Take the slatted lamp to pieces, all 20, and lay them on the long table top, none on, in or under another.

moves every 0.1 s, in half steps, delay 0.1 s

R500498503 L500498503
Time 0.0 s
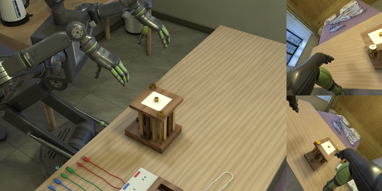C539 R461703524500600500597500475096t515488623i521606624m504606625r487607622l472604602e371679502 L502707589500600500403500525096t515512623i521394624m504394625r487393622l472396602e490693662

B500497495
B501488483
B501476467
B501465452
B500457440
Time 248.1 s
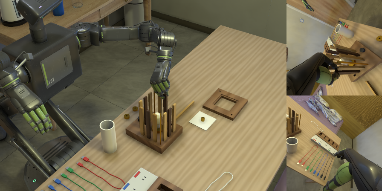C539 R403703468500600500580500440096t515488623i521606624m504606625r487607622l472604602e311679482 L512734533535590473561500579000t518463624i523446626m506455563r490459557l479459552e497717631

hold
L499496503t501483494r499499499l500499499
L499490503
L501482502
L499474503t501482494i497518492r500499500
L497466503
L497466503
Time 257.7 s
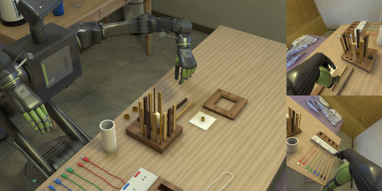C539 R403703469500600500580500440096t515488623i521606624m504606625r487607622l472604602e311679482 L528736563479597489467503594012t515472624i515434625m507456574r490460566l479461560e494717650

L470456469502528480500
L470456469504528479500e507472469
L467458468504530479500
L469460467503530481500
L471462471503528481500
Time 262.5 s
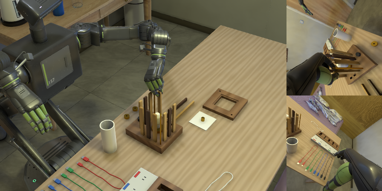C539 R403703468500600500580500440096t515488623i521606624m504606625r487607622l472604602e311679482 L506734538535590473562500579000t516462624i518445625m506456571r490460563l479461556e497719636

L501486502i501517493m500500497r500500497l500500498
L498480501
L498476501m500500497r500499497l500500498
L500472500
L501470502m500500497r500499498l500499498
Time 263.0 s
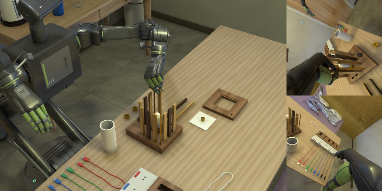C539 R403703468500600500580500440096t515488623i521606624m504606625r487607622l472604602e311679482 L506730538535590473562500579000t515462624i516445625m506456566r490459559l479461553e497717635

L504470509500496500500e500478504
L509472518500488500500i503516494m500499498r499499498
L518478527500478500500
L522488537500470500500m500499498r500499499l500499499
L522490538500466500500
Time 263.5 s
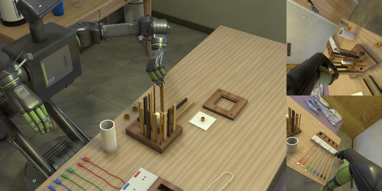C539 R403703468500600500580500440096t515488623i521606624m504606625r487607622l472604602e310679482 L509724542537590477552500585000t515462624i517445626m506455564r490458556l479460551e497713637

L522496538500464500500
L522498538500464500500
L522500538500464500500
L523502536500466504500
L522504532499468509500
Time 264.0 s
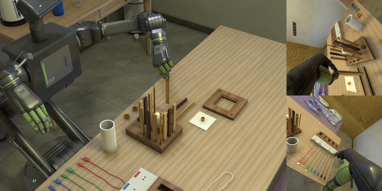C539 R403703468500600500580500440096t515488623i521606624m504606625r487607622l472604602e310679482 L516723553542590491521500598000t515462624i517445626m506455562r490458556l478459551e495712646

L520508528498472516500
L520512527498474522500
L519514525497474525500
L519512525497474525500
L519512525496476523500
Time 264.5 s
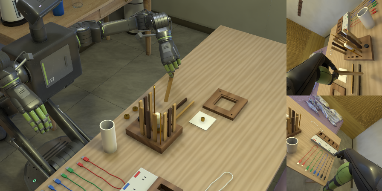C539 R403703468500600500580500440096t515488623i521606624m504606625r487607622l472604602e310679482 L521727561527596498494504600000t515462624i517445626m506455562r490458556l478459551e494713651

L519512525496476523500t503483494i502517493r499499499l500499500
L519514525495474526500
L519514525495474526500
L520514527496474523500
L519512525496476523500
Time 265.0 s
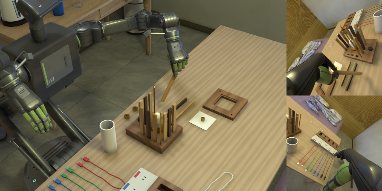C539 R403703468500600500580500440096t515488623i521606624m504606625r487607622l472604602e310679482 L525731567504600498470503595000t515462624i516445626m506455562r490457556l478458551e493714655

L516516524495476524500
L514520523492476523500
L510524520488476522500
L506526519485476521500
L503528518482476520500
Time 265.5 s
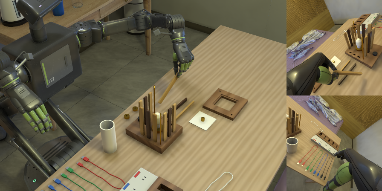C539 R403703468500600500580500440096t515488623i521606624m504606625r487607622l472604602e310679482 L528737573483598488449501586000t515462624i516445626m506455562r490457556l478458551e491717659

L502528516482478520500
L502530516482478520500
L502530516482476520500
L502530516482476520500
L502530516482476520500
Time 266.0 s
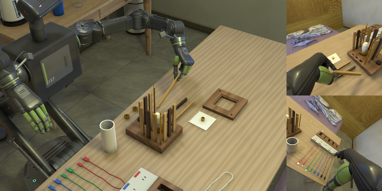C539 R403703469500600500580500440096t515488623i521606624m504606625r487607622l472604602e310679482 L529745576470590468431503572000t515462624i516445626m506455562r490457556l478458551e485720669

L502534516482476520500
L502540514484478519500
L501540508492488512500
L500538504497496503500
L500530500
